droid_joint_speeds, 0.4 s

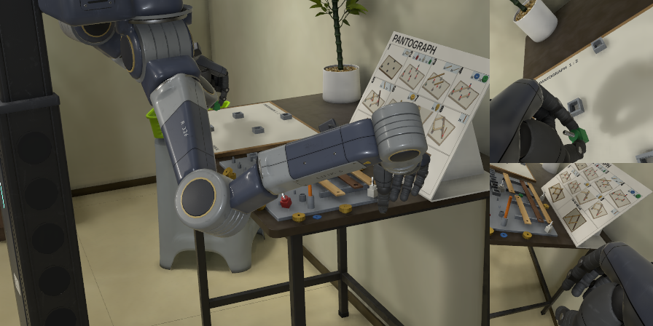R joints 90 51 -44 73 91 -109 -66, 354 -472 128, 6 30 -95, 70 66 26, 20, tips 15 30 124, 21 64 126, 4 64 125, -12 65 122, -28 67 109. L joints 4 48 64 89 -10 -95 -65, 472 470 70, 0 0 -100, -100 -5 0, 3, tips 15 -34 124, 16 -59 125, 7 -45 63, -10 -42 56, -22 -42 51. Torso joints 504. Base. Camera -366 -1489 629, 40 86 -33, 90 -44 -6

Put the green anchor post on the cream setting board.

[0.00, 0.00, 0.00, 0.00, 0.00, 0.00, 0.00, 0.80, 0.000, 0.000, 0.000, 0.000, 0.000, 0.000, 0.000, 0.000, 0.000, 0.000, 0.000, 0.000, 0.000, 0.000, 0.000, 0.80, 0.26, -0.18, -0.66, 0.03, -0.15, -0.58, 1.00, 0.000, 0.000, 0.000, 0.000, 0.000, 0.000, 0.000, 0.000, 0.000, 0.000, 0.000, 0.000, 0.000, 0.000, 0.000, -0.001, 0.000, 0.000, 0.000]
